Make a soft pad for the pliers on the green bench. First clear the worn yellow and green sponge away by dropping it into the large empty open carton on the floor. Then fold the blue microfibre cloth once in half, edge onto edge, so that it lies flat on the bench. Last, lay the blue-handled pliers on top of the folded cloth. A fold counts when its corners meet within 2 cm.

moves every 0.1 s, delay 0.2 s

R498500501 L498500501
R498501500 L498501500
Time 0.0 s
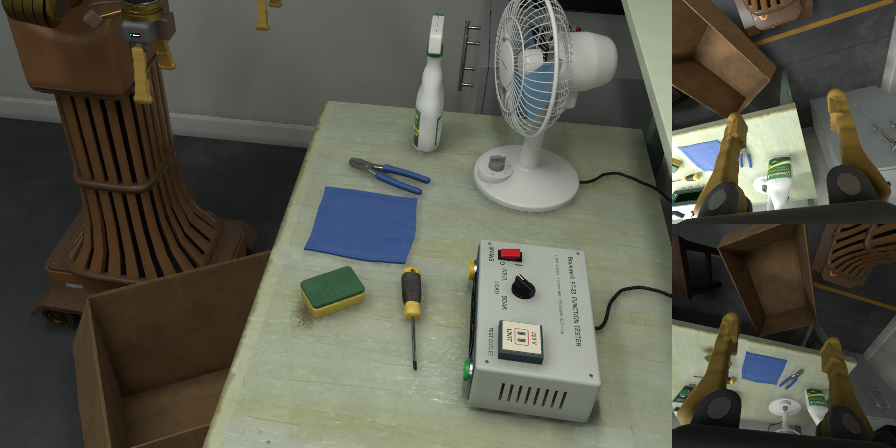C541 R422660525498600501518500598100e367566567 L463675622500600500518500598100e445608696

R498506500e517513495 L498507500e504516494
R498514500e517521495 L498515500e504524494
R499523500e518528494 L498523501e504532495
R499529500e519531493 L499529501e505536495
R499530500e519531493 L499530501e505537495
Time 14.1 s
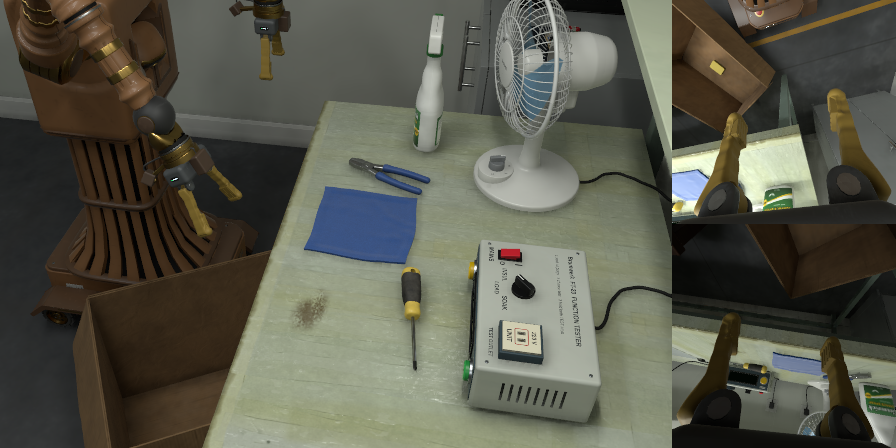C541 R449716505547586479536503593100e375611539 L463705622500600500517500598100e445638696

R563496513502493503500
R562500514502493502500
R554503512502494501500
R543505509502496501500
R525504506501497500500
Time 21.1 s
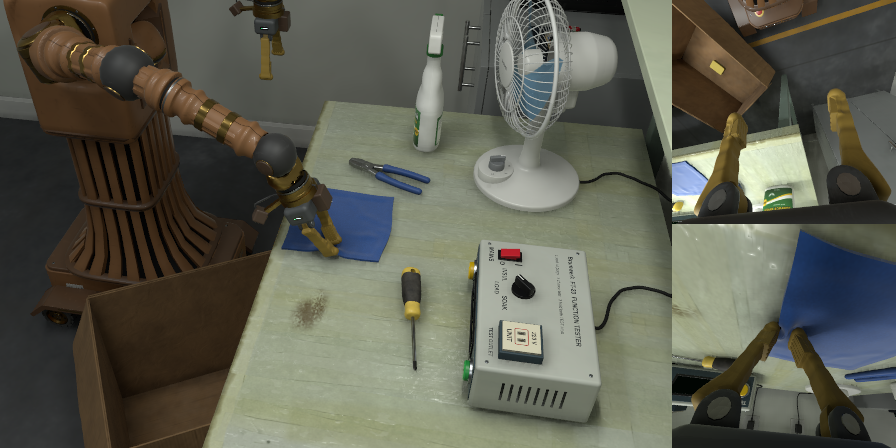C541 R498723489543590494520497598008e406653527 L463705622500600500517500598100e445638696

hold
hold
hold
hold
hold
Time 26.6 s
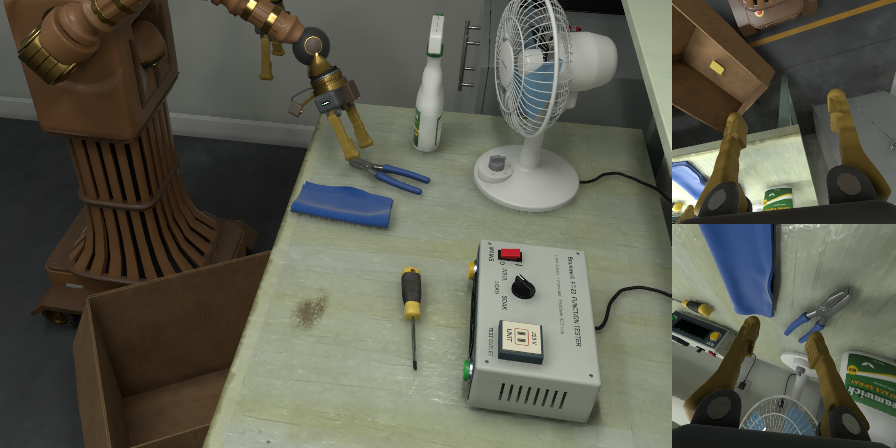C541 R512706542543581461540521589059e417627577 L463705622500600500518500598100e445638696

R505496515508504494500
hold
hold
hold
hold
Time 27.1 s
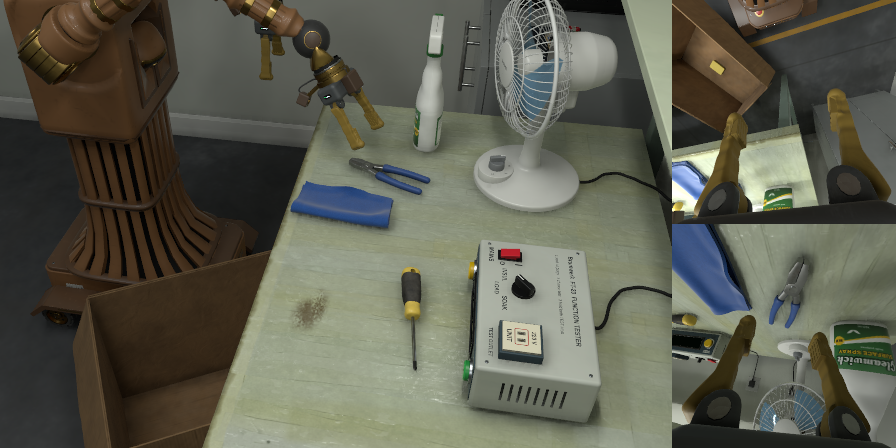C541 R516704550551581470550501587068e416626577 L463705622500600500518500598100e445638696

hold
hold
R497500500
hold
hold
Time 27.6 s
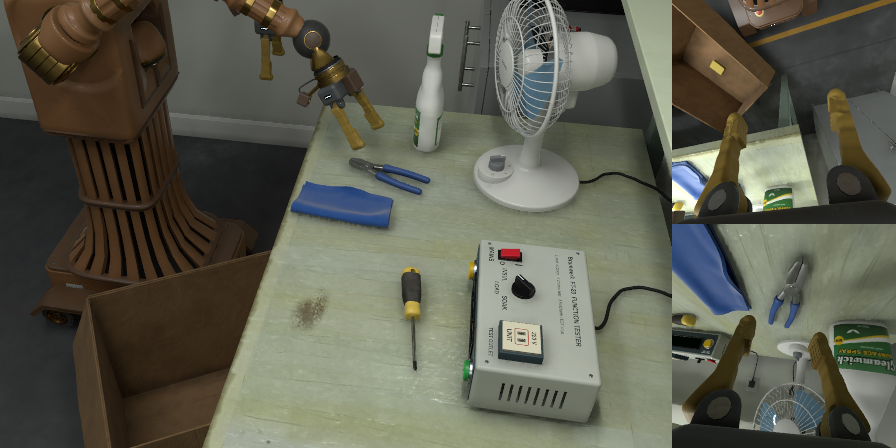C541 R516704550551581470550500587068e416626577 L463705622500600500518500598100e445638696

hold
hold
hold
hold
R508507496
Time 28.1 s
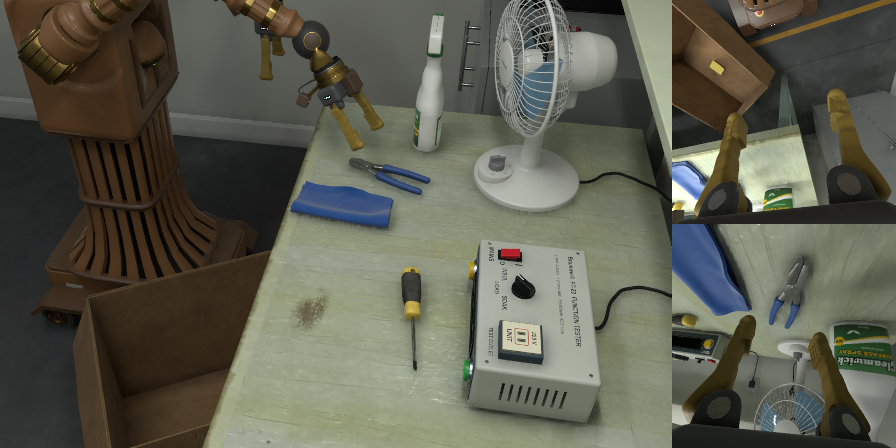C541 R516704550551581470550501587068e416626577 L463705622500600500517500598100e445638696

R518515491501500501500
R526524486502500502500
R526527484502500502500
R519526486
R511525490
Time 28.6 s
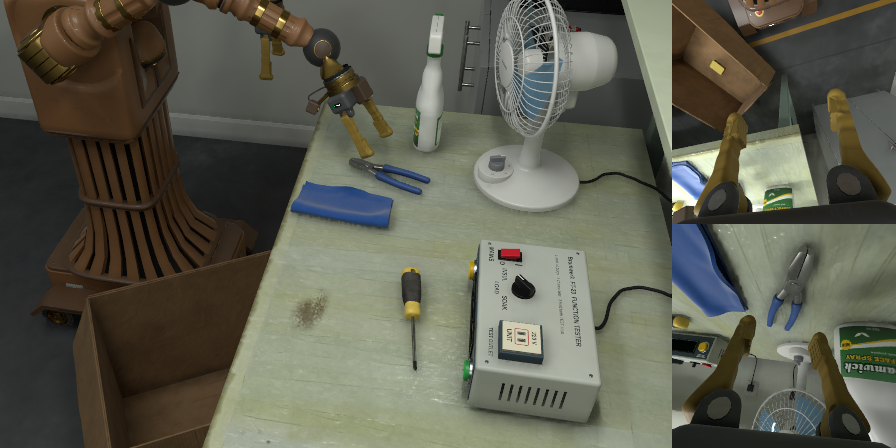C541 R522709547549582471550500587068e421634574 L463705622500600500518500598100e445638696

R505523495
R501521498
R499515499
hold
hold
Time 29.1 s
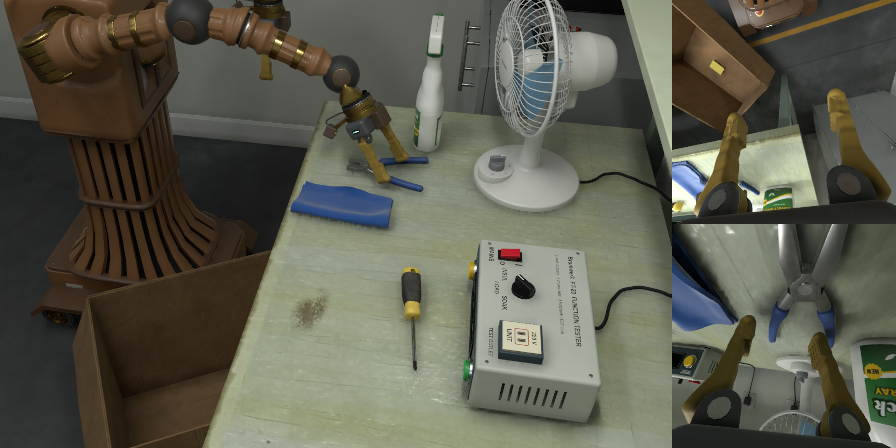C541 R529720543548583472550500587068e428649569 L463705622500600500517500598100e445638696

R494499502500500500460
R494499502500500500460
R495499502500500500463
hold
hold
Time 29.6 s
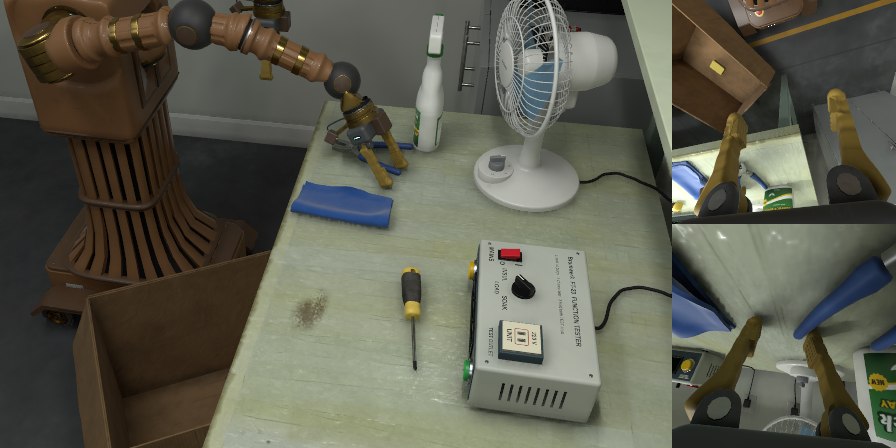C541 R529722542548583472550500587045e428651569 L463705622500600500517500598100e445638696

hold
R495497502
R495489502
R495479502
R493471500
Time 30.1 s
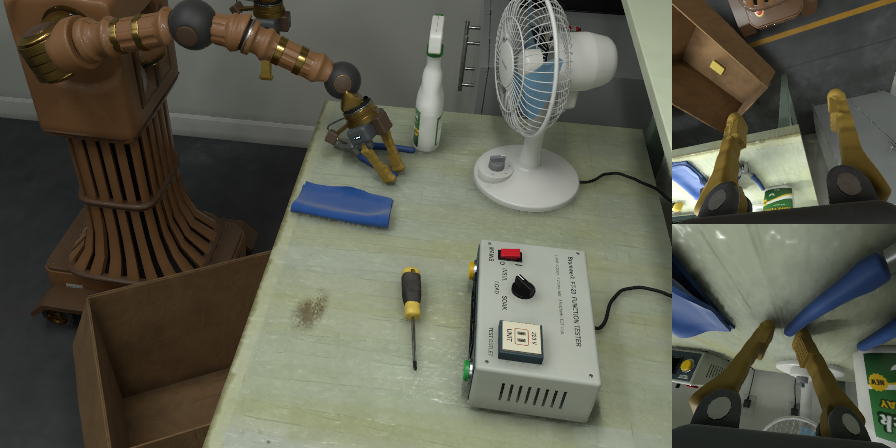C541 R529722542548583472550500587025e428651569 L463705622500600500518500598100e445638696

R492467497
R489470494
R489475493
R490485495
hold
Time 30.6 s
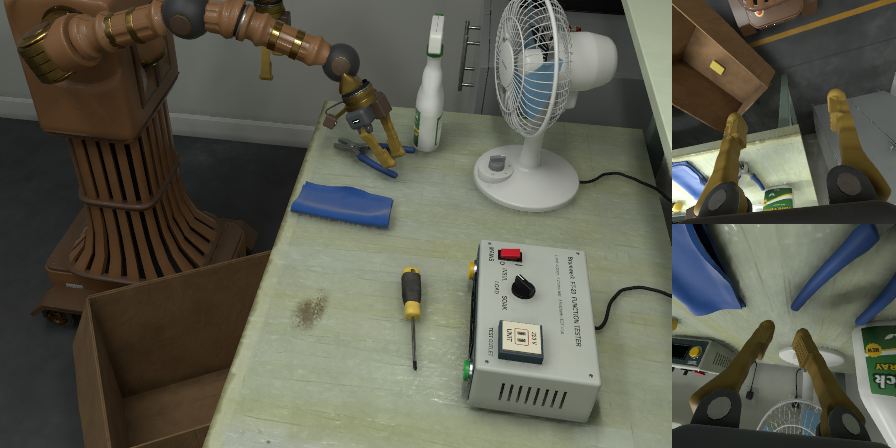C541 R528711541548583472550500587025e426644568 L463705622500600500518500598100e445638696

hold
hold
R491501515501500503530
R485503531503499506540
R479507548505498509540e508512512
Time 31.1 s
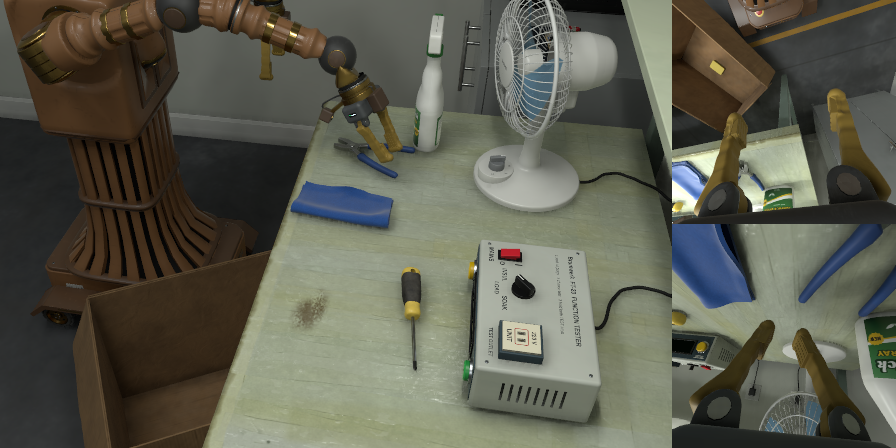C541 R527708540548583472550500587025e424641568 L463705622500600500518500598100e445638696

R477510554506498511540
R478514549506499511528
R483514540505499509500
R488509525503499506500
hold
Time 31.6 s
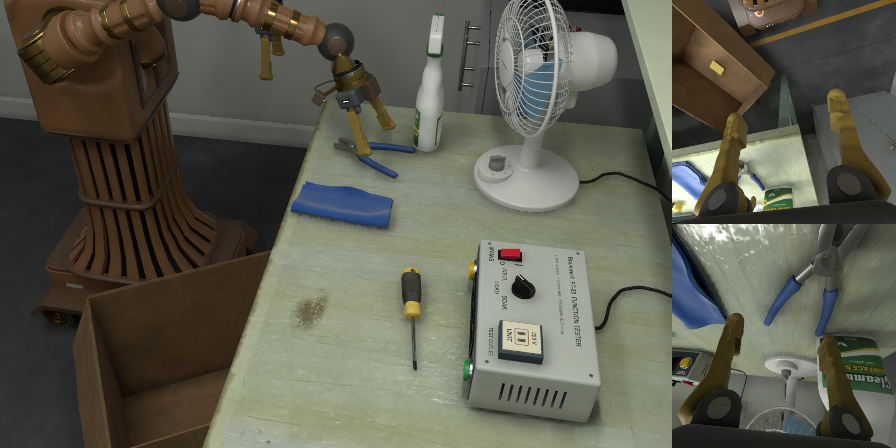C541 R520712558537590479548500588096e424638573 L463705622500600500517500598100e445638696

hold
hold
hold
hold
hold
hold
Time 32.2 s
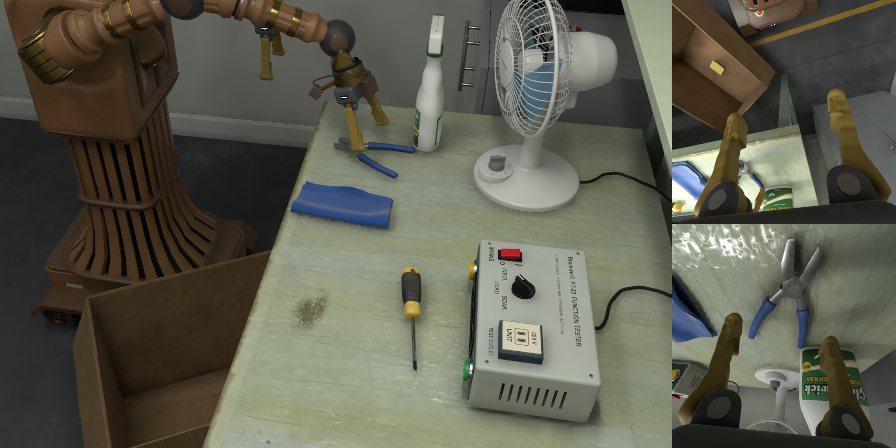C541 R518714564533593482548501588096e424639575 L463705622500600500518500598100e445638696

R497499500
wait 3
R501508497500500499500
R505517494
R505523494
R502522496
